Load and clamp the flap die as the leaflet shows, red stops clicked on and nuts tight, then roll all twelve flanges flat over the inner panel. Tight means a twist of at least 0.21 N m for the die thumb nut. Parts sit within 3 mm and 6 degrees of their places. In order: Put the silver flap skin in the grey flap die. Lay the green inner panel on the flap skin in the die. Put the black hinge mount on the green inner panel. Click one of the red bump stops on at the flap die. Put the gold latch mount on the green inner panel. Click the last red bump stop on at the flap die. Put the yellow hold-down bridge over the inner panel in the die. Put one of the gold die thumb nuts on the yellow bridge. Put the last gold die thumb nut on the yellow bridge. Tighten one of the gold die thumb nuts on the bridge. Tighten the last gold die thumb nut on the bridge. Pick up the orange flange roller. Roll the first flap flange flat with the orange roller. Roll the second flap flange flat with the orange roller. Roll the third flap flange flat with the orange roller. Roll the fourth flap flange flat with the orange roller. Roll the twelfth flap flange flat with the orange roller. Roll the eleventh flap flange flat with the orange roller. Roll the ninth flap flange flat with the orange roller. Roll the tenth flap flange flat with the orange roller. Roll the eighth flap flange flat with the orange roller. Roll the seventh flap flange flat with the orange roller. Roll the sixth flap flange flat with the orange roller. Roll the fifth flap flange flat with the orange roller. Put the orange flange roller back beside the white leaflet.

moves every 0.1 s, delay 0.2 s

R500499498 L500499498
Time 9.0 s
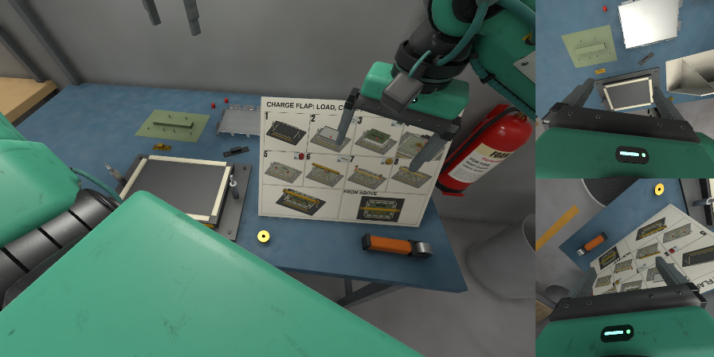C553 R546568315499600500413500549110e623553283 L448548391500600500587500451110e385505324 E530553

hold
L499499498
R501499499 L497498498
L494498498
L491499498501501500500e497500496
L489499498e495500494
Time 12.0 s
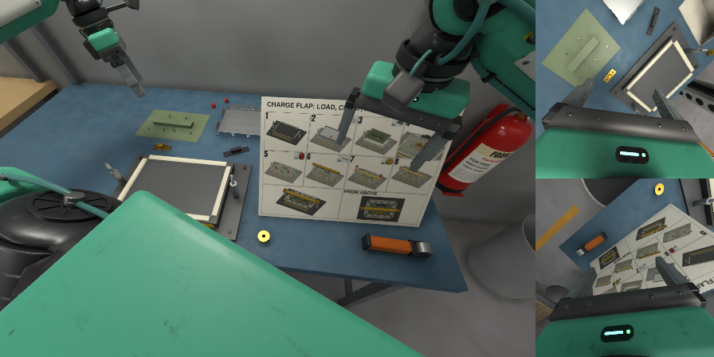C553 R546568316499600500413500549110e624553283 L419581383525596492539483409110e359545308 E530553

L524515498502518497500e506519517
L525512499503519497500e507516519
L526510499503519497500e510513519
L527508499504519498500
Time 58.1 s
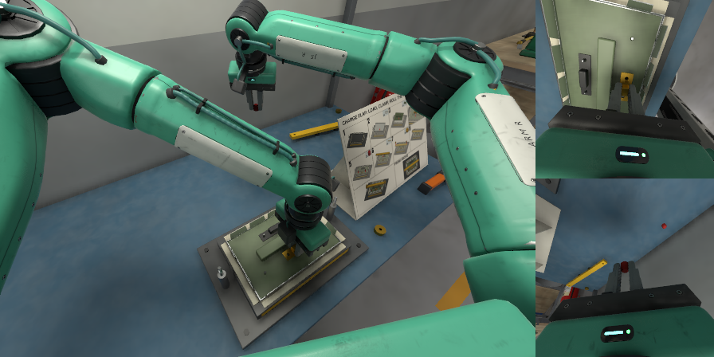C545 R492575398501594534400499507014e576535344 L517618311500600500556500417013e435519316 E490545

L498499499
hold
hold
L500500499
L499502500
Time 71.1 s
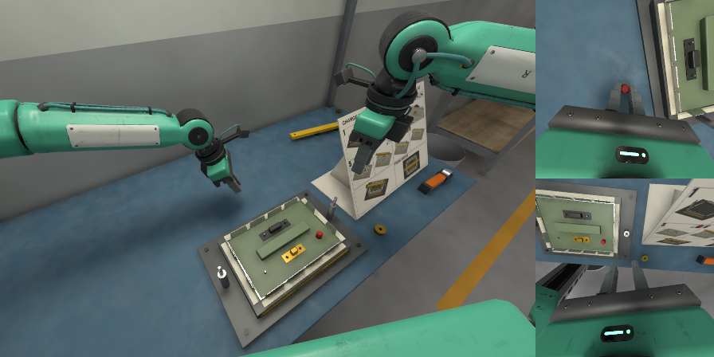C545 R549576336500600501566500575026e637532309 L481615349534594503509500400015e383538305 E490545

L522492436500532500500e511501507
L522494436500530500500e514500509
L522497437499527500500e519501512
L519503443499523500500e522504513
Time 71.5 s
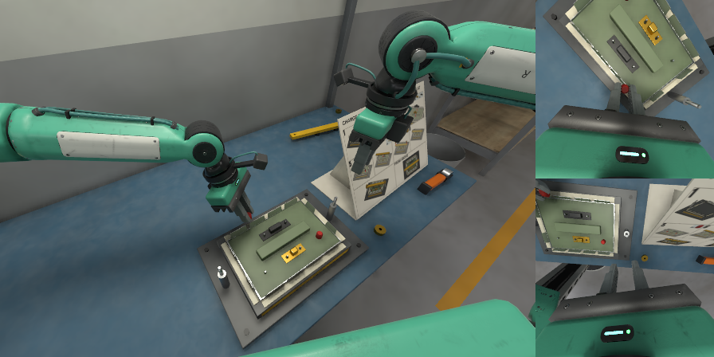C545 R549576336500600501566500575026e637532309 L491612323532594488463500407015e387538308 E490545

L516509453499518499500e520506512
L510515471499511499500
L503518487
L500512496500501500500
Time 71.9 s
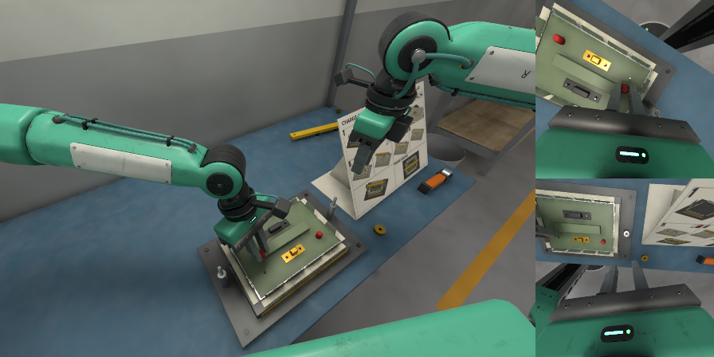C545 R549576336500600501566500575026e637532309 L499614302526594478436500423015e395539313 E490545

L499504499
hold
hold
hold
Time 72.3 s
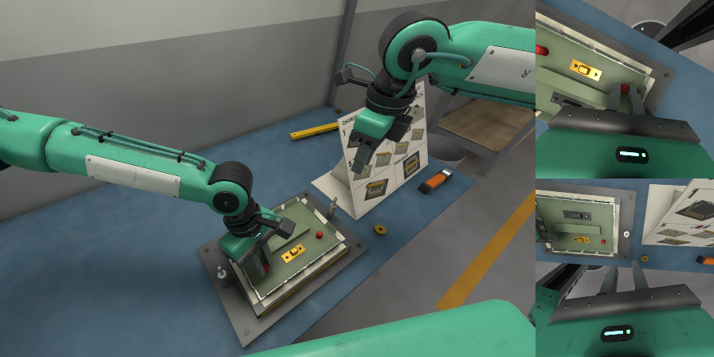C545 R549576336500600501566500575026e637532309 L499619300526594477435499424015e396541313 E490545

L499501499
L499504498500500499500
L499505498
L499505499
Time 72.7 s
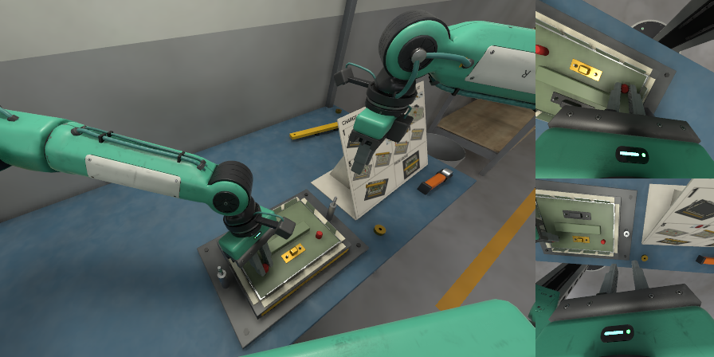C545 R549576336500600501566500575026e637532309 L499619300526594477435499424015e396542314 E490545

L499504500
L499504499
L499504498
L499505498
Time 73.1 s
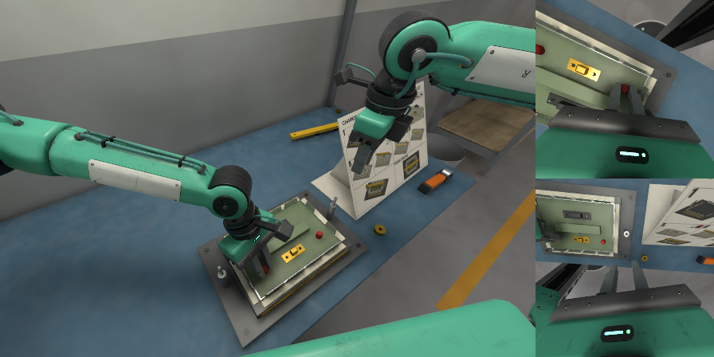C545 R549576336500600501566500575026e637532309 L499621300527594477435500424015e396544314 E490545

L499505499
L499504499
L498504499
hold
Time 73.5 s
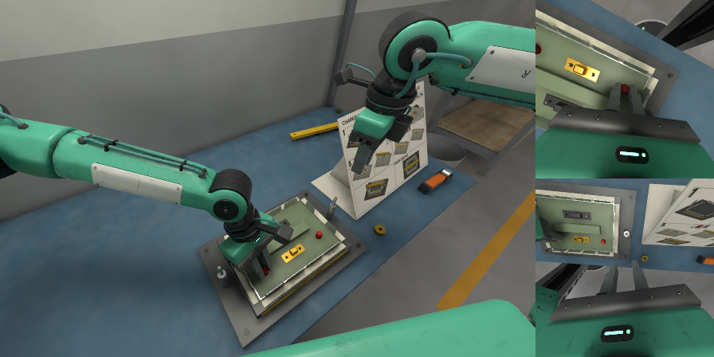C545 R549576336500600501566500575026e637532309 L499623300527594477435500424015e396545314 E490545

L499499499
hold
hold
hold
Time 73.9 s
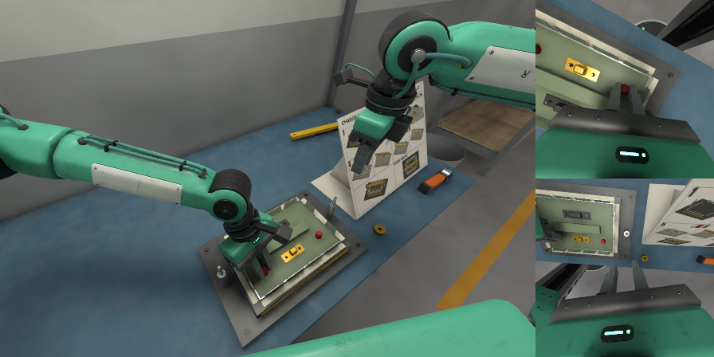C545 R549576336500600501566500575026e637532309 L499623300526594477435500424015e396545314 E490545

hold
hold
L499500498500500500515
L499500498500500500512
hold
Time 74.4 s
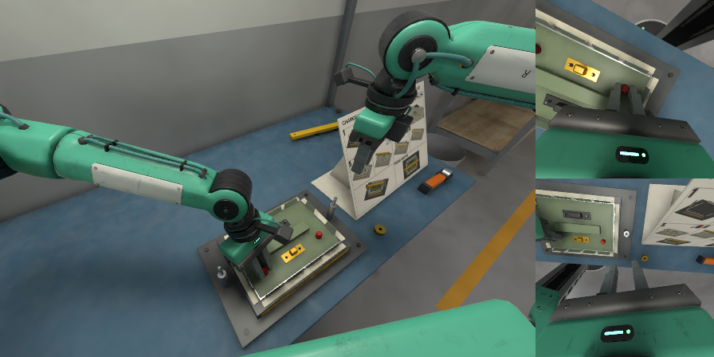C545 R549576336500600501566500575026e637532309 L499623300526594477435500424027e396545314 E490545

hold
L498494500
L495482503
L491473513
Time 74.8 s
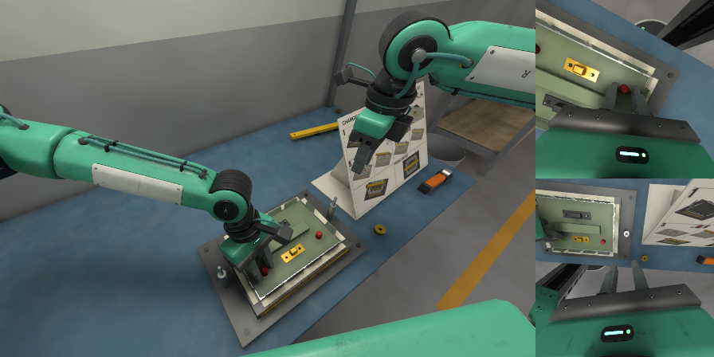C545 R549576336500600501566500575026e637532309 L499622300526594477435500424027e396544314 E490545

L486470530
L484472544e484491490
L483476553e489495493
L483479555e495499497
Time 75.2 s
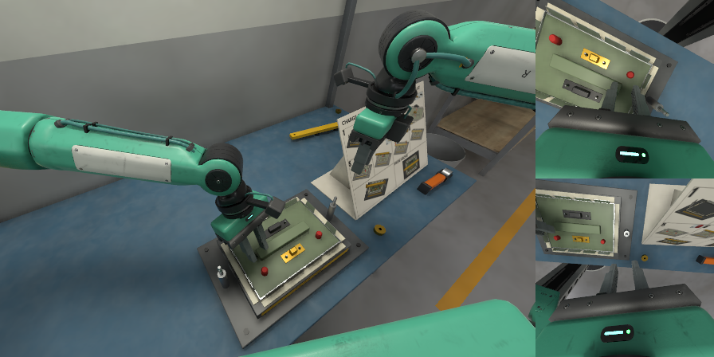C545 R549576336500600501566500575026e637532309 L494611312527594477435500424027e390540310 E490545

L483481555e498500499
L483483554e501501501
L484485553e506502504
L487487546e508502505
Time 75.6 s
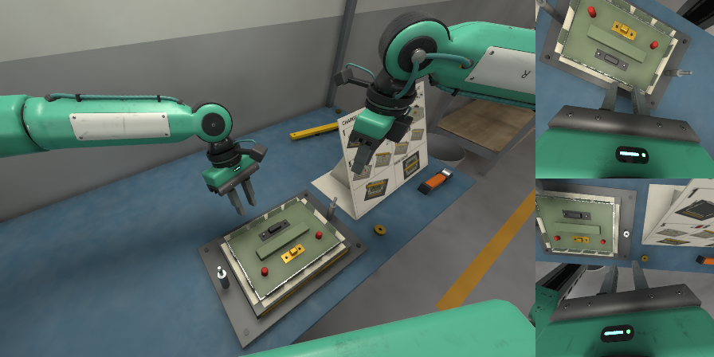C545 R549576336500600501566500575026e637532309 L487603336527593476435500424027e389540309 E490545

L490490535e509501505
L494493521
L497496508
hold
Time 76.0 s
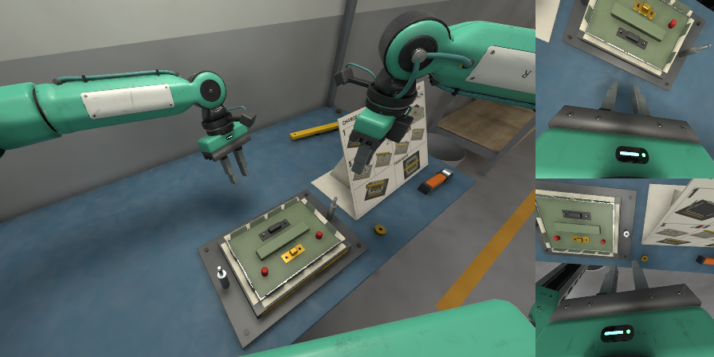C545 R549576336500600501566500575026e637532308 L482598351527593476435499424027e392540311 E490545

hold
B501499500
B503494500
B507486500
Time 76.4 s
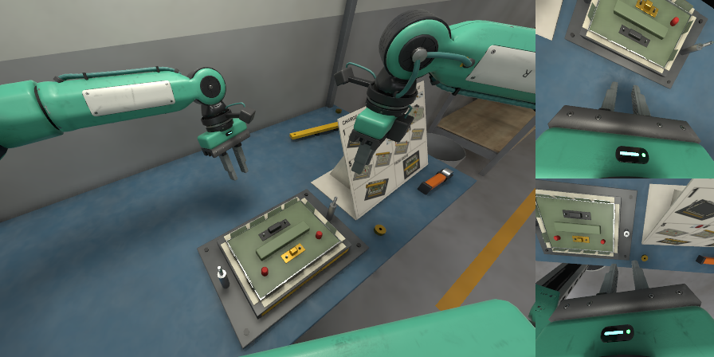C545 R549575336500600501566500575026e637532309 L482598352526594477435500424027e392540311 E490545

B511478500
L503500501 B515471500
B518464500
B522457501
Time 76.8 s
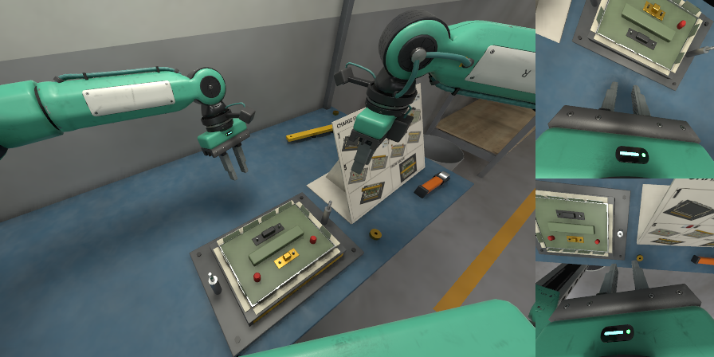C545 R549575336500600501566499575026e637532309 L482598352527594477435500424027e392540311 E490545

B525451501
B527447500
B529443500
B531439500
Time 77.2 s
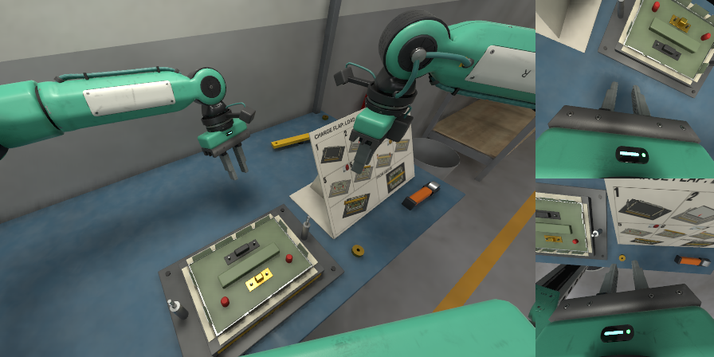C545 R549576336500600501566500575026e637532309 L482598352527594477435500424027e392540311 E490545

B532437500
B532436500
B532436501
B532436501
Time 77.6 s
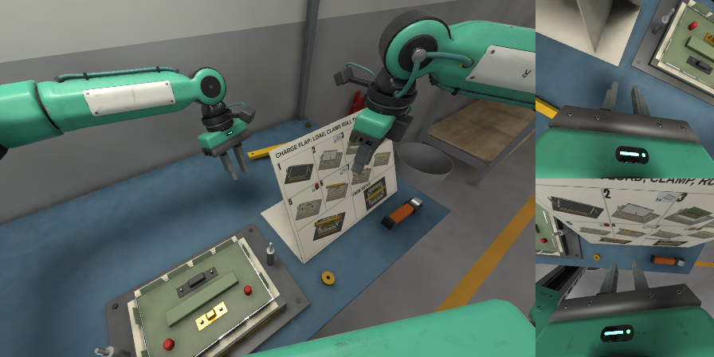C545 R549576336500600500566500575026e637532308 L482598352526594477435500424027e392540311 E490545

B532438500
B530441500
B528445500
B526450501
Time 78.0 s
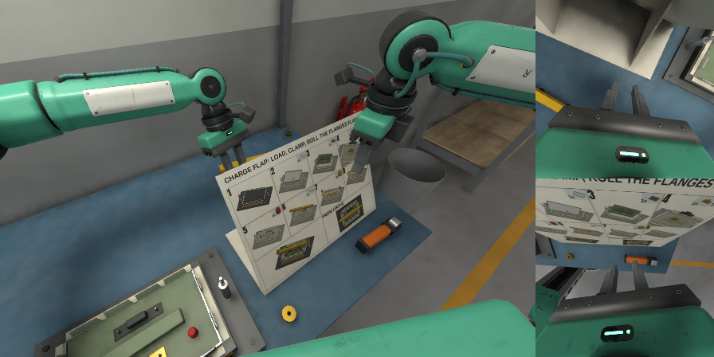C545 R549576336500600500566500575026e636532308 L482598352526594477435500424027e391540310 E490545

B523455501
B520460500
B517467500
B513475500
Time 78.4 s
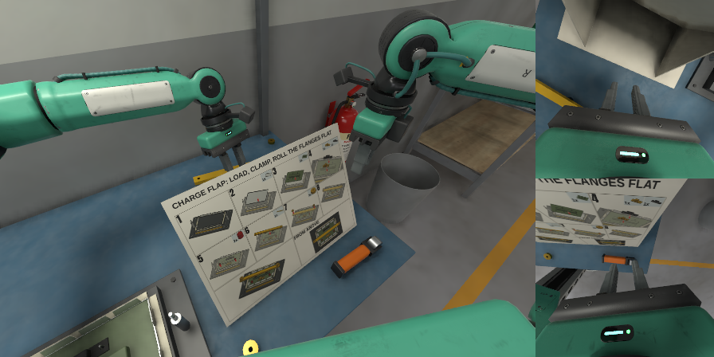C545 R548576336500600500566500576026e636532308 L482598352526594477435500424027e391540310 E490545

B509482500
B505490500
hold
hold
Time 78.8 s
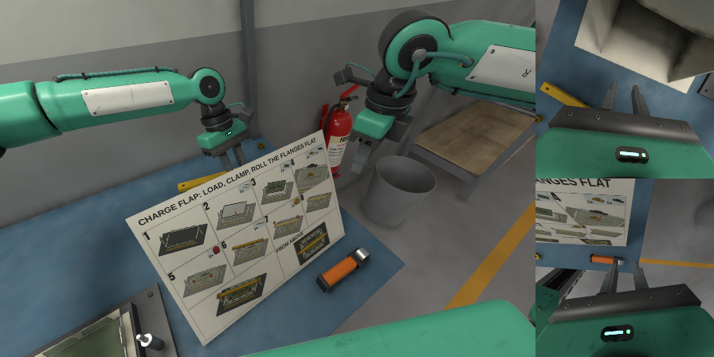C545 R548576336500600500566500576026e636531308 L482598352526594477435500424027e391540310 E490545

R498485499501500501529 L496504509501493501528
R498470504501499502500 L494511522503486504500
R493460516502499503500 L491516531504478506500
R484459528503498503500 L489518535505471508500e508495503
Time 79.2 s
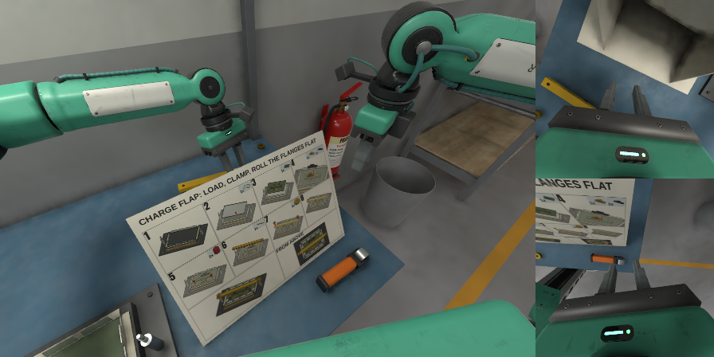C545 R548569337498600502565500576052e637530309 L481600357526595481442500418052e392540311 E490545

R475473541504498504500e475484520 L488518536504467510500e514491505
R469492551505498505500e472491524 L487517535503466511500e519491507
R468509555505498505500e472501527 L487518534502466511500e522495509
R467519555506497506500e472507528 L487519533501466511500e526499510
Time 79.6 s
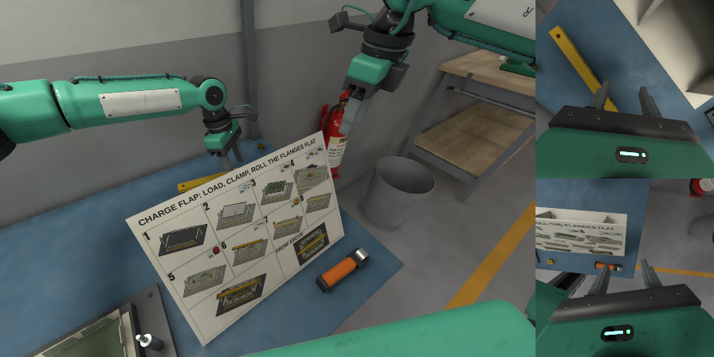C545 R539559353492599506563500578055e628524316 L476608371518598496484499401055e398538313 E490545

R468524553506497506500e474511526 L488523531500468511500e529505512
R469525551506497507500e475513524 L489527527499471510500e531512513
R469525550506497507500 L492527517499480506500e522515510
R468526551506497507500 L495523507500490503500
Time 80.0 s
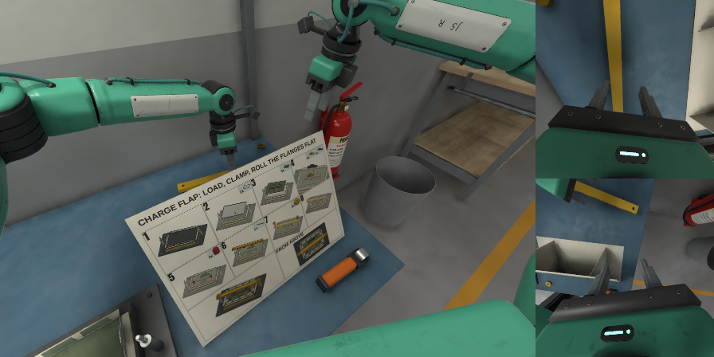C545 R526567376483598512560500580055e616527326 L471618385503600500531499405055e409539318 E490545

R468528550506498507500 L497513500
R468531549506498507500
R470533547506497507500
R471535546506497507500 L500499499500500500500
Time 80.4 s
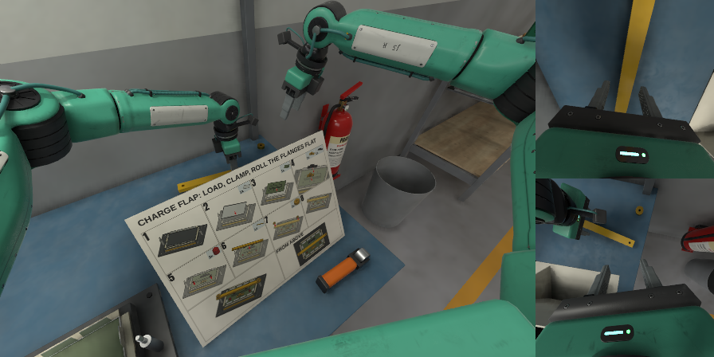C545 R512579398473595518557500582055e604535335 L470625386500600500540500408055e411542319 E490545

R473539544506498507500 L500499499
R474543542505498507500
R476548538505498507500e467533515
R479552534505498506500
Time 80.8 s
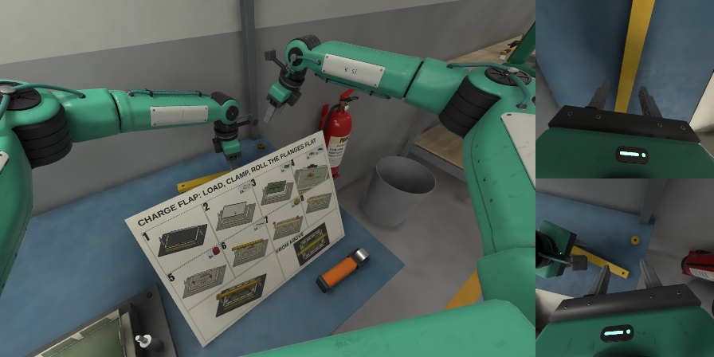C545 R501595417463590523553500585055e591547342 L470625386500600500540500408055e412542319 E490545

R483555527505498505500
R487555520504498504500
R491545512503499503500
R495532506502500502500
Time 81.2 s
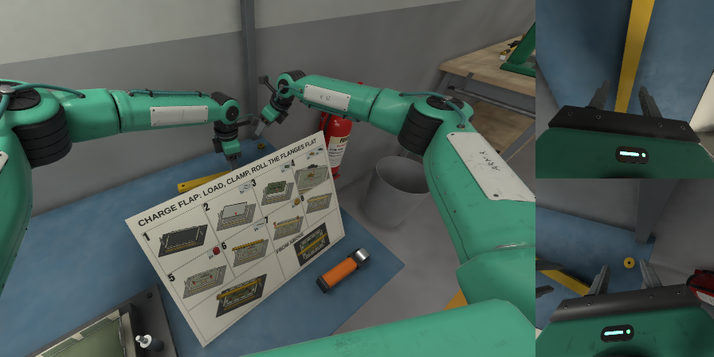C545 R493618429456586526550500586055e580561346 L470625386500600500540500408055e412542319 E490545

R498517501
hold
hold
hold
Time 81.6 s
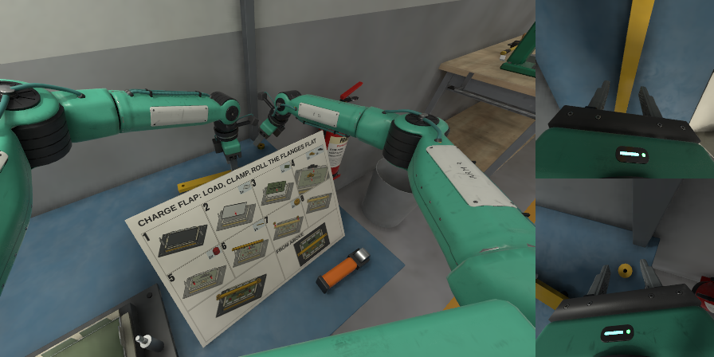C545 R492627431454585527550500586055e578567346 L470625386500600500540500408055e412542319 E490545

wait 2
L500499499
R500498499
L500499499
hold
L500499499
hold
R500502497500498500500 L500504498
R500509496500494500500 L499512497
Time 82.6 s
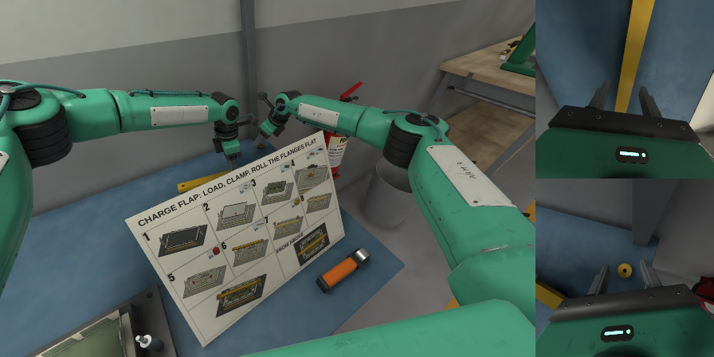C545 R492626431454585527550499586055e578567346 L470625387500600500540500408055e412542319 E490545

R500514496500493500500 L499516497
R500514496 L499516498
R500509497 L500511499
R500504498500500500500
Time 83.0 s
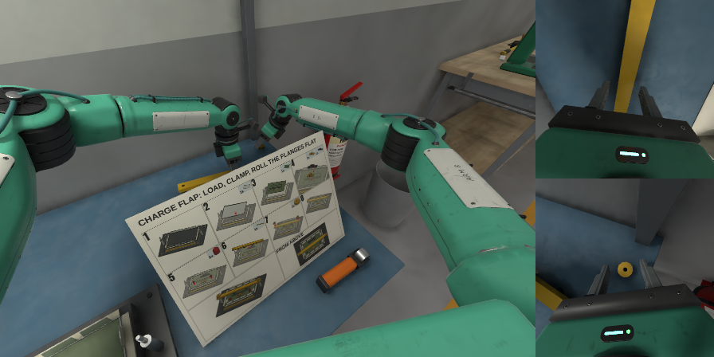C545 R492631430452585524544500590055e578571346 L470630386500600500540500408055e412545319 E490545

R500500498 L500499499
hold
R500498498500500500460 L499499499500500500460
R500498499500500500460 L499499499500500500460
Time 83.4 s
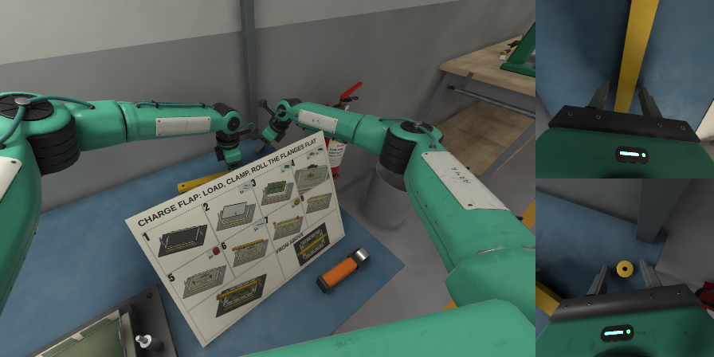C545 R492633430452585524544500590055e578571346 L470632386500600500540500408055e412546320 E490545

R499499499500500500460 L500499499500500500460
R499499499500500500471 L500499499500500500471
hold
hold
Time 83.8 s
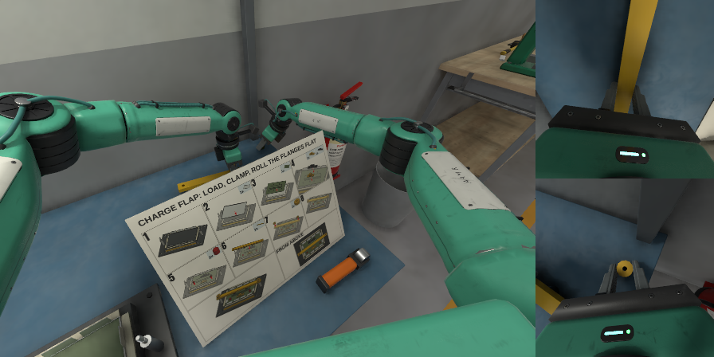C545 R492633430452585523544500590028e577571346 L470632386500600500540500408027e412547320 E490545

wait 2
R500485498 L499487497e502493500
R500469498 L500474493
R500449498 L501460480
R499439497 L502454466e483469488
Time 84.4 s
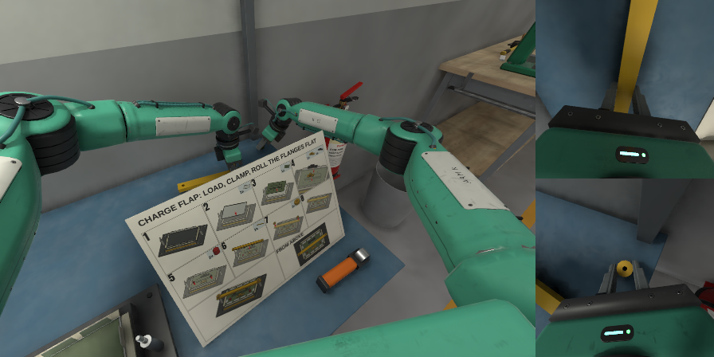C545 R492629430452585523544500590028e579568345 L470630385500600499540499408027e411543318 E490545

R499433498 L501454458e480466484
R501433500 L500457454500500500500e479468482
R501434501 L500459453e480470481
R501435500 L500457454e482471480
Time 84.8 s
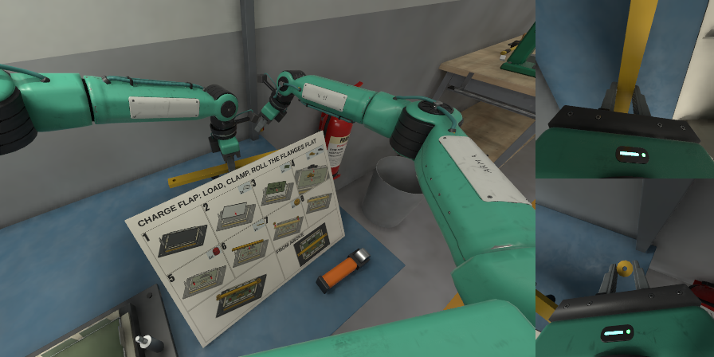C545 R492604430452585524544500590028e580555346 L471612372500600500540500408027e402528312 E490545

R500436499 L497453459e482473479
R500439498 L494450464e483474478
R498451498 L491446473e486476479
R499466498 L489443481e488478479
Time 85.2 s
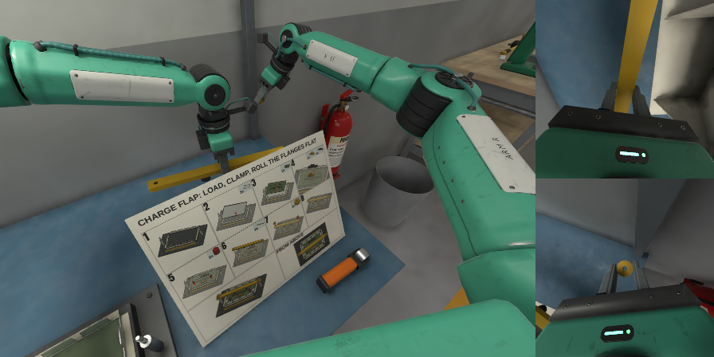C545 R493577431452585523544500590028e576542345 L470594354500600500540500408027e394515302 E490545

R500482500 L486441492e490480480
L483441499e493483483
L481442504e495485485
L482447505e498487488
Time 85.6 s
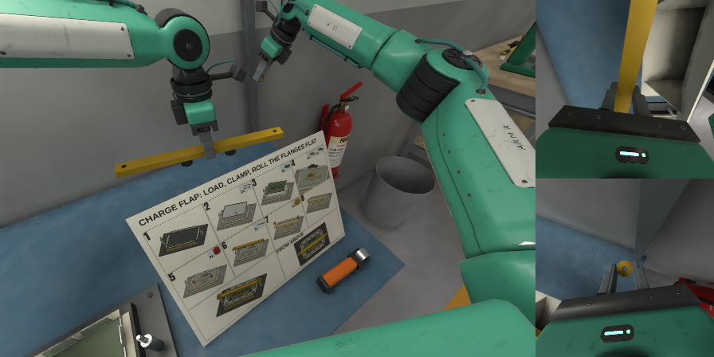C545 R492565431452585523544500590028e574538345 L465571348500600500540500408027e390506293 E490545

L486459505
L491471505
L496485503
L499494500
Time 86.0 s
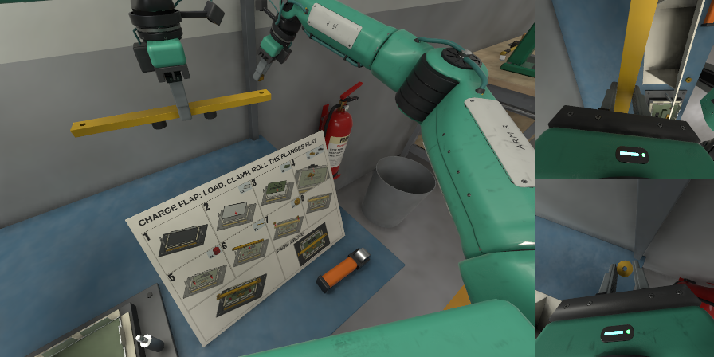C545 R492565431452585523544500590028e574538345 L458552350500600500540500408027e389502289 E490545

hold
hold
hold
hold
R501499498
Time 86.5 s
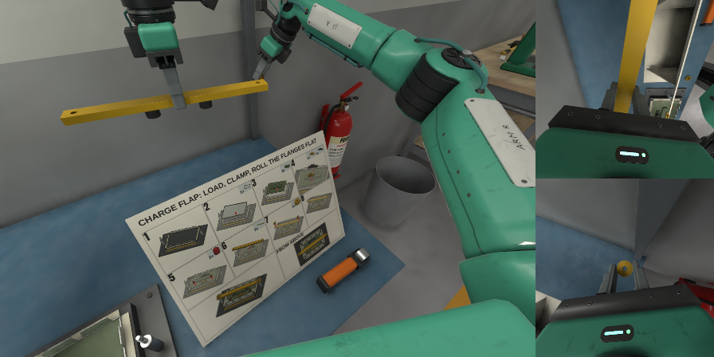C545 R492565431452585523544500590028e574538345 L458550351500600500540500408027e389502289 E490545

hold
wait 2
B498501500
B492505500
R500497497 B484510500
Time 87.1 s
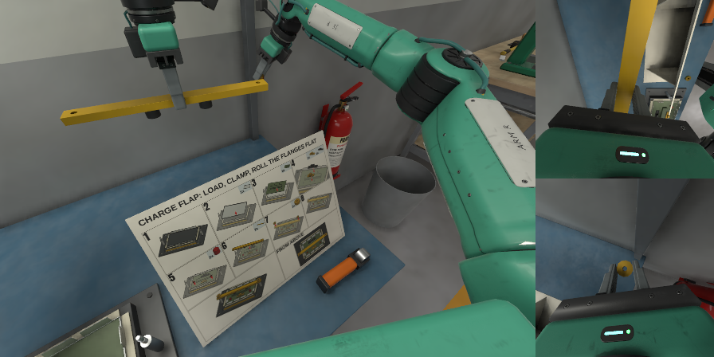C545 R492565431452585523544500590028e574538344 L458550351500600500540500408027e389502288 E490545

B474516500
B466522500
R499497495 B459527499
B453531499
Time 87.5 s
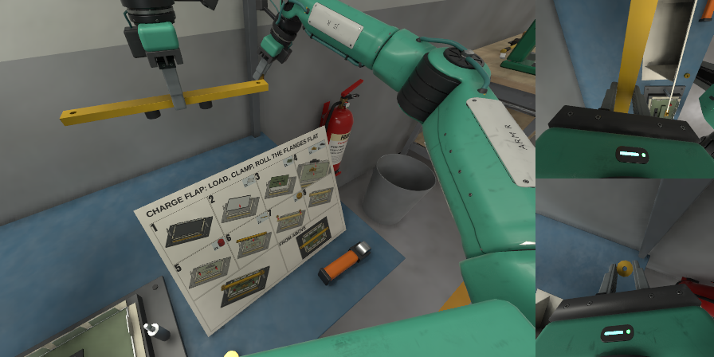C545 R492565430452585523544500590028e573538341 L458550350500600499540500408027e387501285 E490545

B448533500
B445535500
B442537500
B442538499
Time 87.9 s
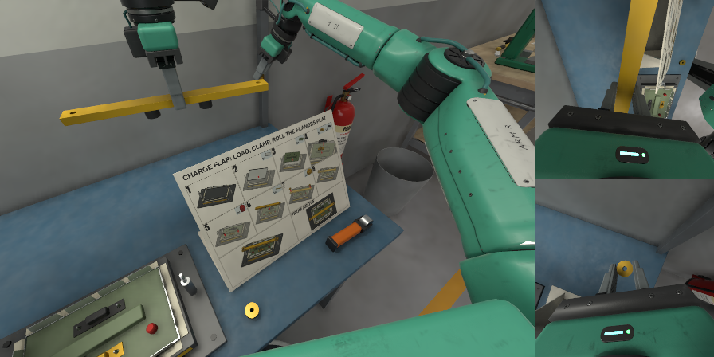C545 R493565430452585523544500590028e573538341 L458550350500600500540500408027e387502285 E490545

B443537499
B446535500
B449533500
B454529500
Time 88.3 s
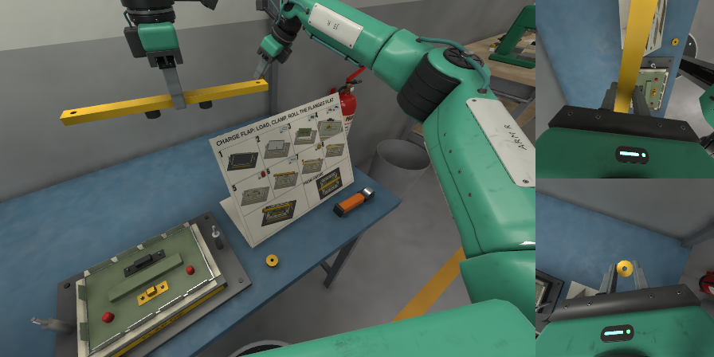C545 R493565431452585524544500590028e573538342 L458549351500600500540500408027e388502286 E490545

B461525500
B469520500
B477515499
B486509500
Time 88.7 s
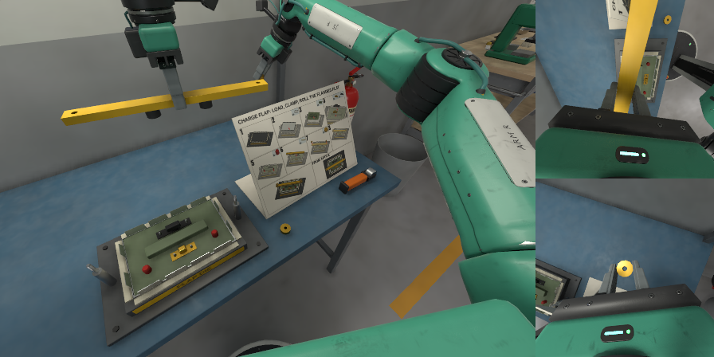C545 R492565431452585524544500590028e574538344 L458549351500600500540500408027e389502288 E490545

hold
hold
hold
hold
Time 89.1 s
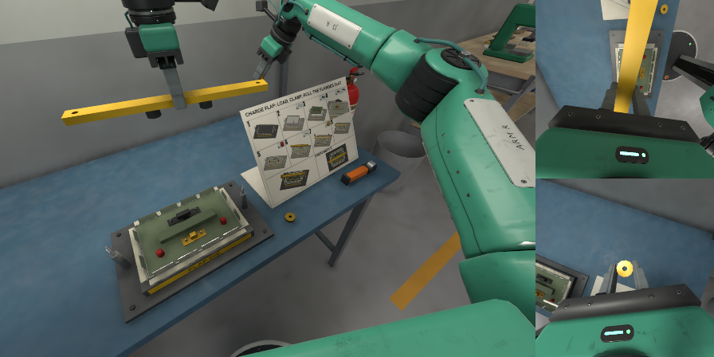C545 R492565431452585523544500590028e574538346 L458550351500600500540500408027e389502290 E490545

hold
hold
hold
hold
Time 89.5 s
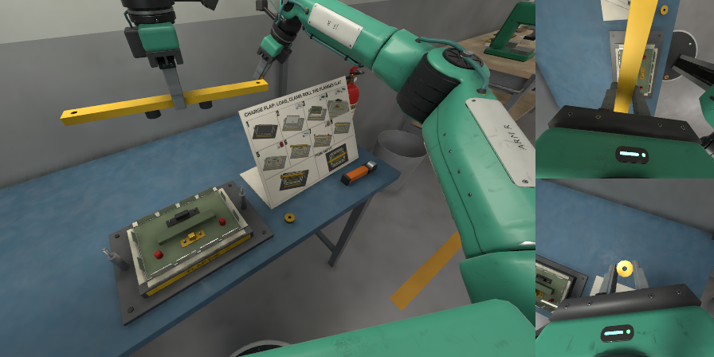C545 R492565430452585523544500590028e574538345 L458550351500600500540500408027e389502289 E490545

hold
hold
L500500497
L497510492500499500500
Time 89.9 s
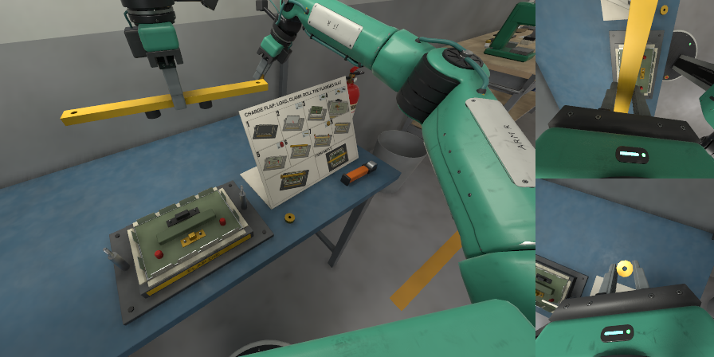C545 R492565430452585523544500590028e574538344 L458550351500600500540500408027e389502289 E490545

L494523487500498500500
L491537480500497500500e482513496
L489548474500495500500e479515494
L490552471500494500500e479517494
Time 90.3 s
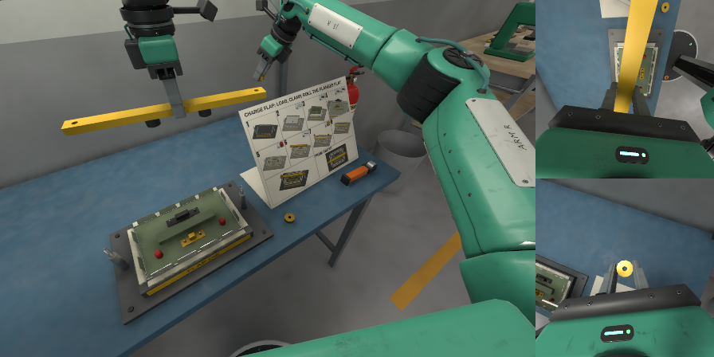C545 R492565431452585523544500590028e574538345 L456557347500600500542500409027e384505287 E490545

L491552471500494500500e481518496
L492553473500494500500e484518499
L492553475500494500500e487519501
L491550479499495500500e489520502
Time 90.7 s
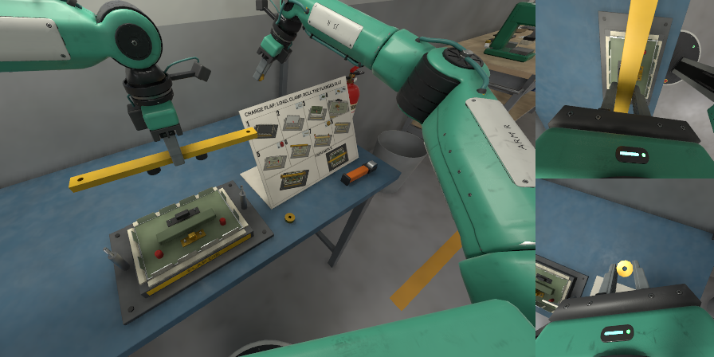C545 R492565431452585523544500590028e574538345 L452580336500600500549500413027e375512285 E490545

L491545484499496500500e491519503
L495535490e496515506
L499524494e500511507
L501511497
